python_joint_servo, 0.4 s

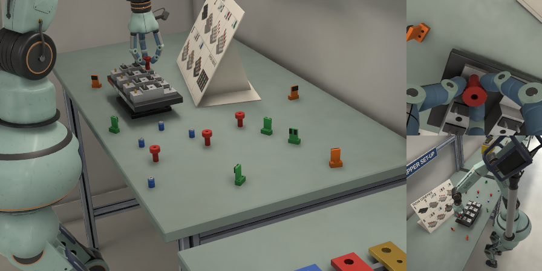R joints -30 14 118 -6 42 132, 349 205 105, 0 0 -100, -14 -99 0, 19, tips 0 -18 146, 17 6 146, -12 11 146. Torso joints 285. Base. Camera -180 -1578 724, 33 84 -43, 92 -39 -6
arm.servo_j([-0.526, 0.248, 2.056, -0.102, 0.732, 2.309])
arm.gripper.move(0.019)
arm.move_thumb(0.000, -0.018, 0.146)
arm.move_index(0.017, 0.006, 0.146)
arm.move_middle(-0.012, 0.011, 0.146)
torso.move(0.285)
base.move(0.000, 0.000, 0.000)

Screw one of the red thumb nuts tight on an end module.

arm.servo_j([-0.525, 0.243, 2.058, -0.094, 0.726, 2.783])
arm.gripper.move(0.004)
arm.move_thumb(0.000, 0.004, 0.134)
arm.move_index(-0.015, -0.002, 0.127)
arm.move_middle(0.008, -0.015, 0.127)
